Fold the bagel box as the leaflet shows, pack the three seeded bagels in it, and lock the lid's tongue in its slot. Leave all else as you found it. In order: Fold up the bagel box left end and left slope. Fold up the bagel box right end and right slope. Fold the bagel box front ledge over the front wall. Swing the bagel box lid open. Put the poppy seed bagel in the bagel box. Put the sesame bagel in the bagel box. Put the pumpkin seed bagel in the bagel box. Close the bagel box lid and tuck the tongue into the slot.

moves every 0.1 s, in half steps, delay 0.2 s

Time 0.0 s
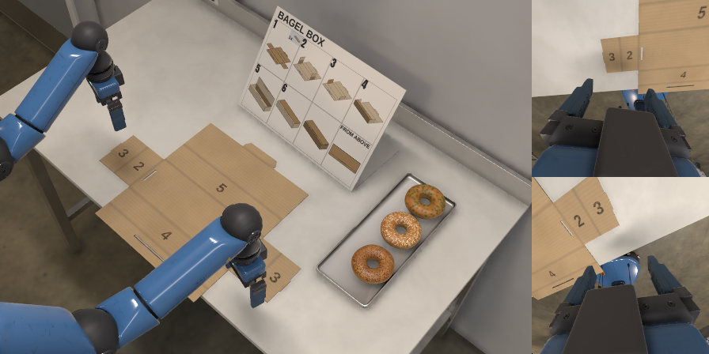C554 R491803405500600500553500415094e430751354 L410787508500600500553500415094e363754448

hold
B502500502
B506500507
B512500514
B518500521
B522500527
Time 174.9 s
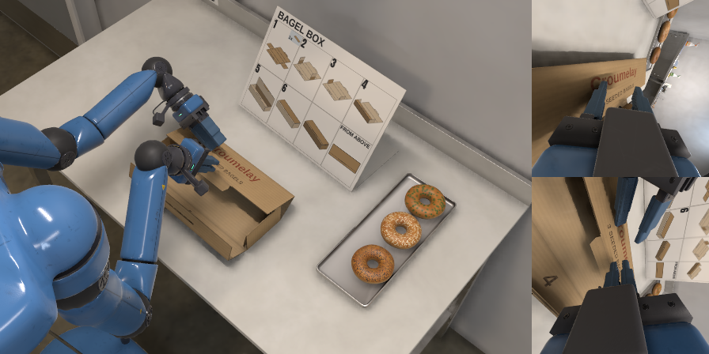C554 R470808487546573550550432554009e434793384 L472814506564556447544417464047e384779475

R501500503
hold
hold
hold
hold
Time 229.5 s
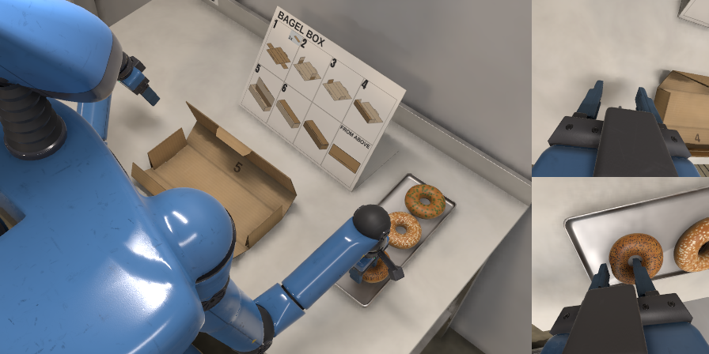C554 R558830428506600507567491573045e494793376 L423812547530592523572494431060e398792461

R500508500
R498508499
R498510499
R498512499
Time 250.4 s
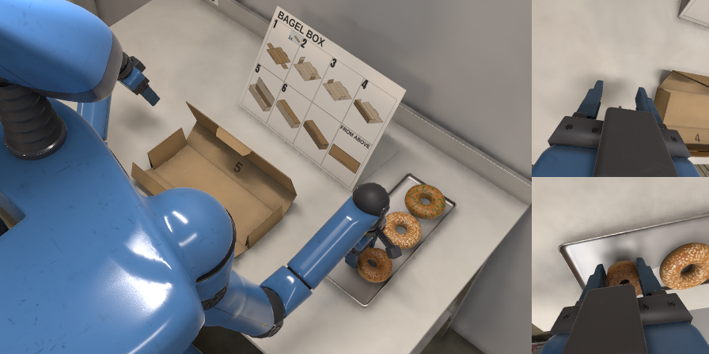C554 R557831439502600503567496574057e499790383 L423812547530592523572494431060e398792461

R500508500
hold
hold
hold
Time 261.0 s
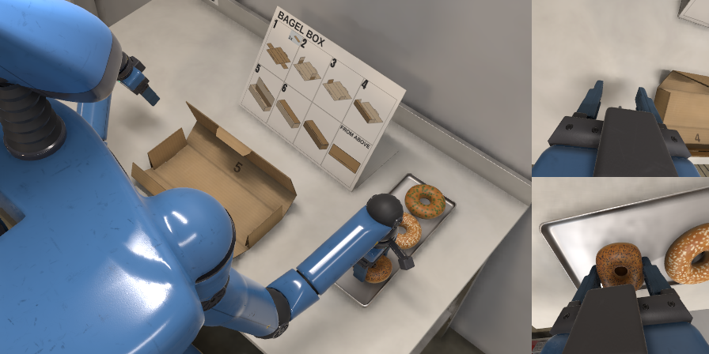C554 R563834433500600501567499574074e502789383 L423812547530592523572494431060e398792461

R499480497
R501482498
R500488500
hold
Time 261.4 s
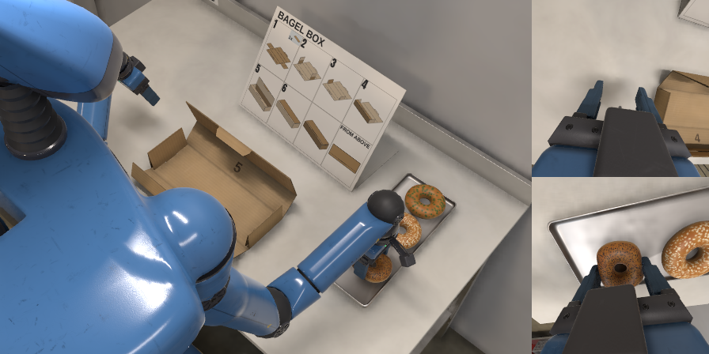C554 R563830433500600501567499574074e503789383 L423812547530592523572494431060e398792461

hold
hold
hold
hold
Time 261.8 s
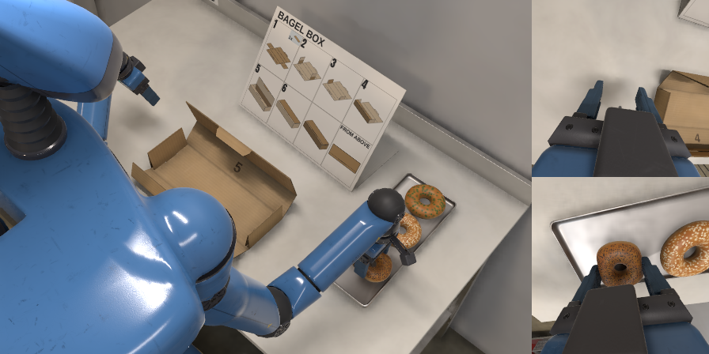C554 R563829433500600501567499574074e503789383 L423812547530592523572494431060e398792461

hold
hold
hold
hold
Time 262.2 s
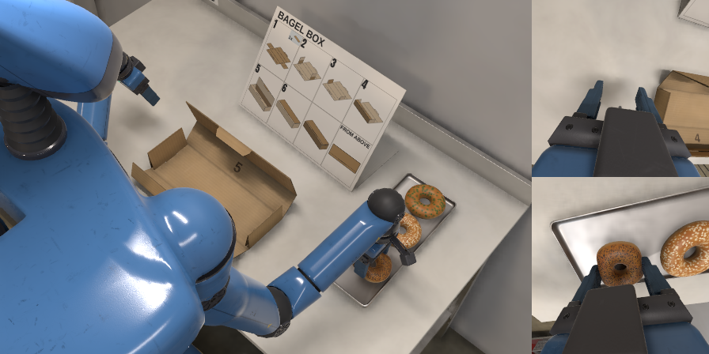C554 R563829433500600501567499574074e503789383 L423812547530592523572494431060e398792461

hold
R500490500
R500484500
R501482498
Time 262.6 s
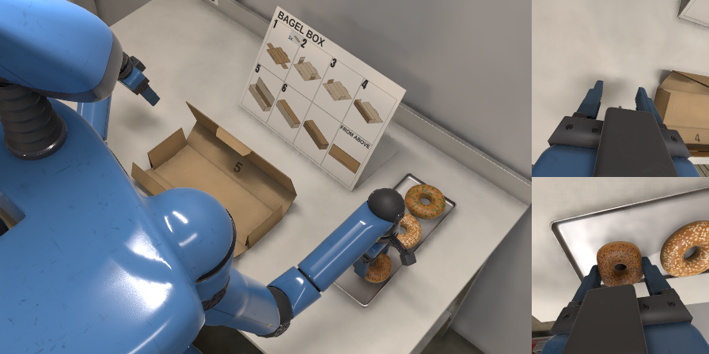C554 R563829433500600501567499574074e503789383 L423812547530592523572494431060e398792461

R501482498
R500482500
R498484499
hold
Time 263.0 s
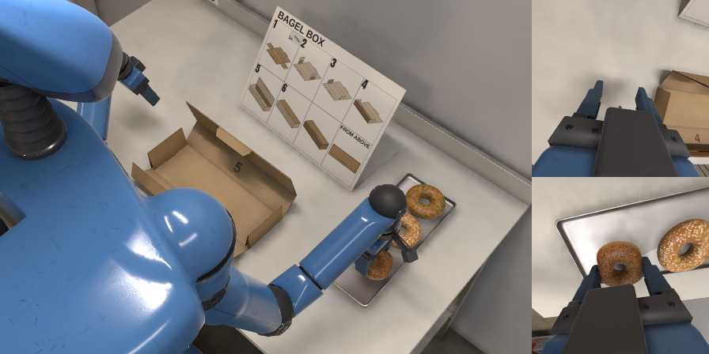C554 R563825433500600501567499574074e504789384 L423812547530592523572494431060e398792461

hold
R500498500
hold
hold
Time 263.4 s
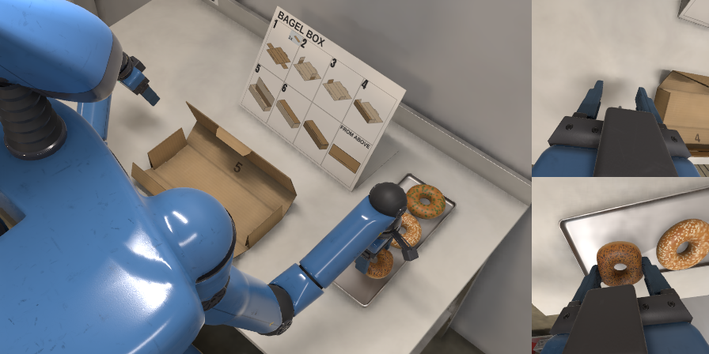C554 R563824433500600501567499574074e504789384 L423812547530592523572494431060e398792461

hold
hold
hold
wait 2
R492486502507500495500
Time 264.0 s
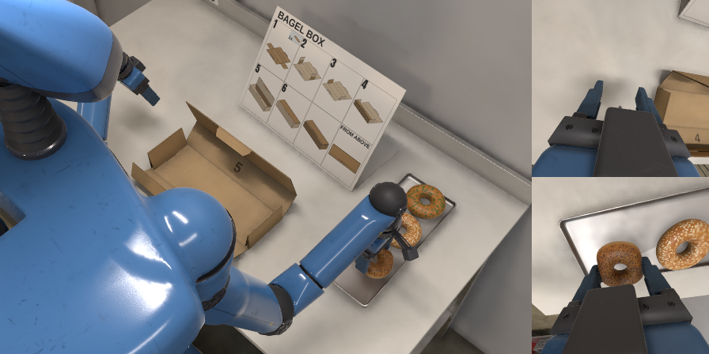C554 R563824433500600501567499574074e504789384 L423812547530592523572494431060e398792461

R486474506513500489500
R483468507515500485500
R483468507516500486500
R483468507516500488500
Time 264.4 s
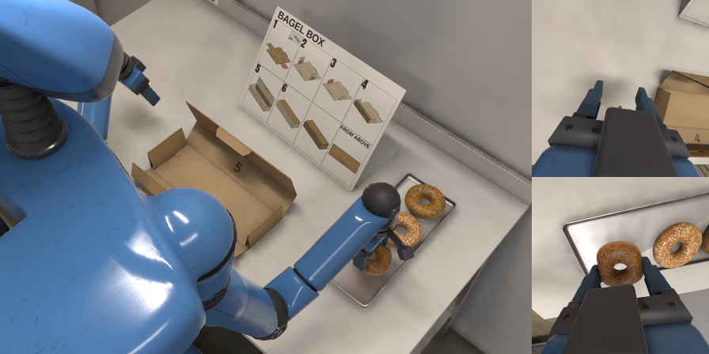C554 R561820434506600507567491574074e501790382 L423812547530592523572494431060e398792461

R482470509514500487500
R468476510510500490500
R450484510508500493500
R443488508507500495500
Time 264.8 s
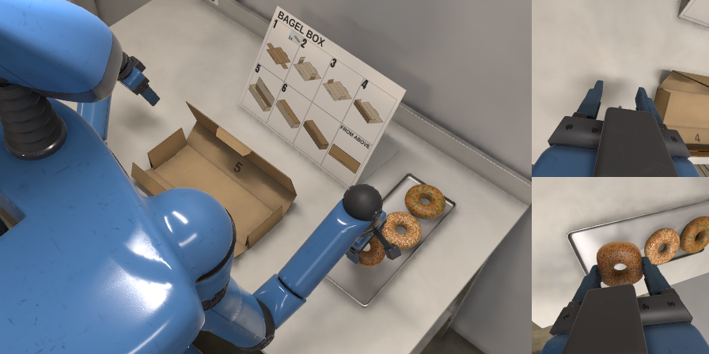C554 R557813435516597518565476572074e495793378 L423812547530592523572494431060e398792461

R444488507505500496500
R443488508505500496500
R443490508506500497500
R444494511
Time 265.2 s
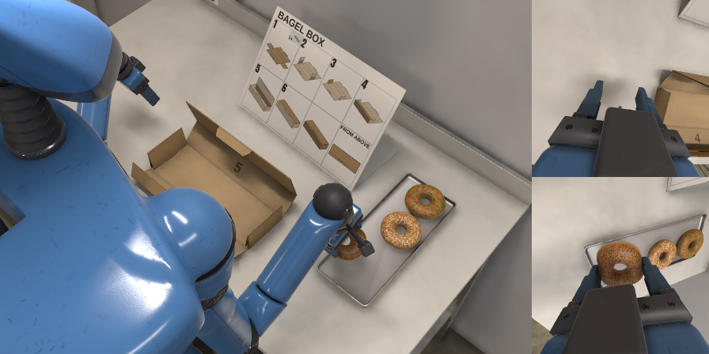C554 R544810437521595523564469570074e487795373 L423812547530592523572494431060e398792461

R445496514
R444498516500500500500
R446500517
R448500518503500499500
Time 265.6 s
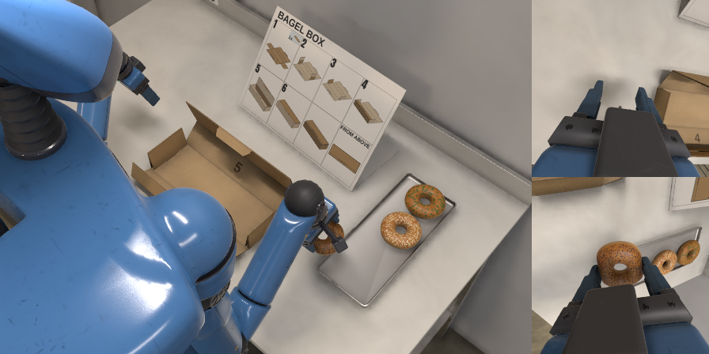C554 R532809440522594525564467570074e482796369 L423812547530592523572494431060e398792461

R448498518
R447498515
R444500516
R445500523
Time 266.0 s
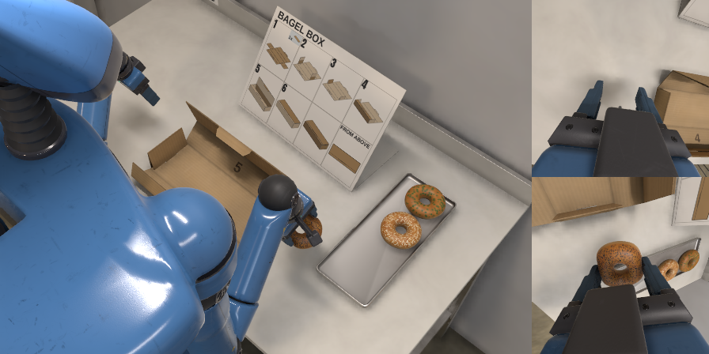C554 R520809444523594526564466569074e479796367 L423812547530592523572494431060e398792461

R445500532499498502500
R445500536
R444500538499500502500
R445502536
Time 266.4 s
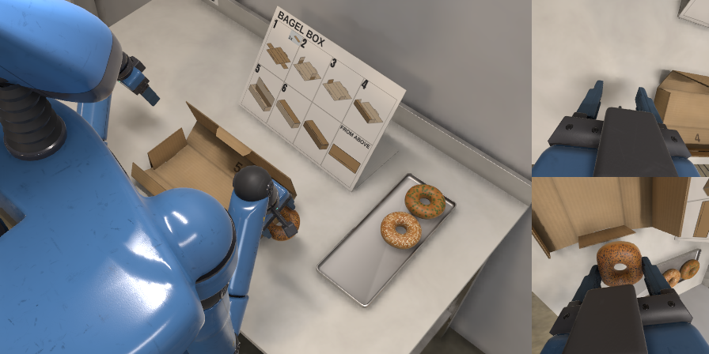C554 R507809450522594525563466570074e477796368 L423812547530592523572494431060e398792461

R445502536498500504500
R445502534
R446502537498500504500
R446506542495500504500
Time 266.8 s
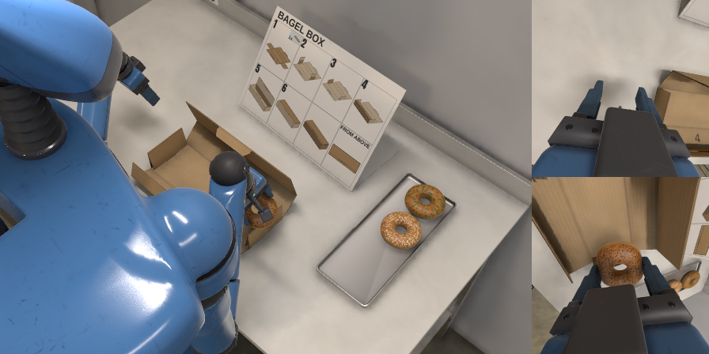C554 R495810458521595524564468570074e477795375 L423812547530592523572494431060e398792461

R447512544493498505500
R450514544492498507500
R452514543493500510500
R452514544493500510500
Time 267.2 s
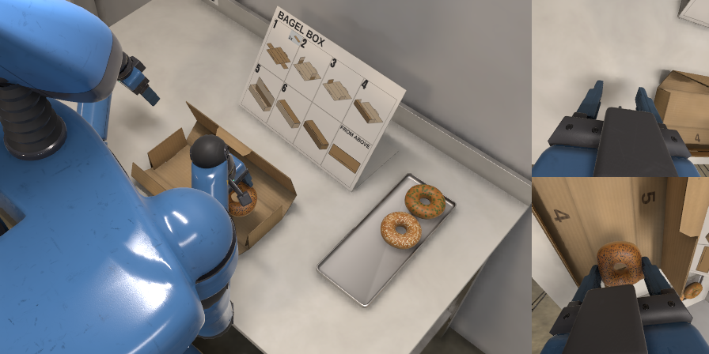C554 R483812467518596520565473571074e475793384 L423812547530592523572494431060e398792461

R451516546493500510500
R452516544494500508500
R452516544494500508500
R455514546494500508500
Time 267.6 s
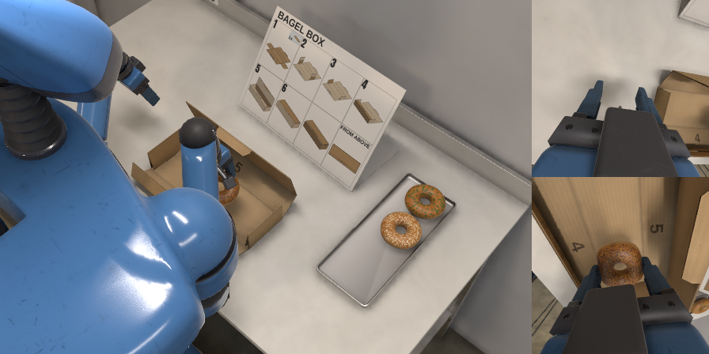C554 R472816478512598513566482573074e472790395 L423812547530592523572494431060e398792461

R457514547494500508500
R460516546494500506500
R460516546494500506500
R460514545494498506500
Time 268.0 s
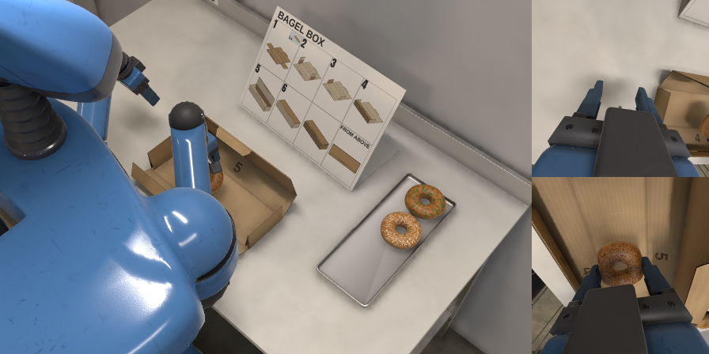C554 R462820488507599508567490573074e469784406 L423812547530592523572494431060e398792461

R461514543494500506500
R471516537495500504500
R478516529498500504500
R482514525498502504500
